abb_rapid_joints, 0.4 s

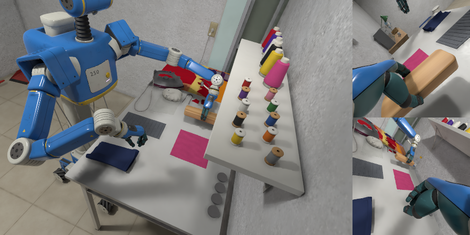R joints 26 53 -7 120 78 -81 -11, 502 -192 222, 5 7 -100, 57 82 9, 10, tips 15 34 124, 21 59 126, 4 59 126. L joints 58 55 -52 54 113 -75 -77, 655 314 117, 0 0 -100, -21 98 0, 61, tips 15 -13 125, 21 -88 125, 4 -89 125. Torso joints 622. Base. Camera 818 -646 917, -25 69 -68, 87 47 16
T_ROB_R: MoveAbsJ [25.8,53.0,-7.3,120.5,78.0,-81.3,-10.8], vmax, fine, tool0;
T_ROB_R: g_MoveTo 10.2;
T_ROB_R: Set_thumb [14.8,34.2,124.3];
T_ROB_R: Set_index [21.1,59.5,125.6];
T_ROB_R: Set_middle [4.4,59.4,125.7];
T_ROB_L: MoveAbsJ [58.1,55.2,-52.2,54.1,113.3,-74.8,-77.0], vmax, fine, tool0;
T_ROB_L: g_MoveTo 60.7;
T_ROB_L: Set_thumb [15.3,-12.9,124.5];
T_ROB_L: Set_index [21.4,-88.1,125.4];
T_ROB_L: Set_middle [4.4,-89.2,125.1];
Set_torso [621.6];
Set_base [0.0,0.0,0.0];

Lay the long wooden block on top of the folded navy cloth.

T_ROB_R: MoveAbsJ [25.7,53.0,-7.2,120.6,78.1,-81.3,-10.7], vmax, fine, tool0;
T_ROB_R: g_MoveTo 10.3;
T_ROB_R: Set_thumb [14.7,34.0,124.3];
T_ROB_R: Set_index [21.1,59.7,125.7];
T_ROB_R: Set_middle [4.4,59.6,125.8];
T_ROB_L: MoveAbsJ [58.5,55.7,-52.9,54.7,114.1,-74.7,-76.7], vmax, fine, tool0;
T_ROB_L: g_MoveTo 45.7;
T_ROB_L: Set_thumb [18.5,-54.4,111.7];
T_ROB_L: Set_index [19.9,-59.1,120.8];
T_ROB_L: Set_middle [3.9,-73.1,122.2];
Set_base [0.0,0.1,0.0];
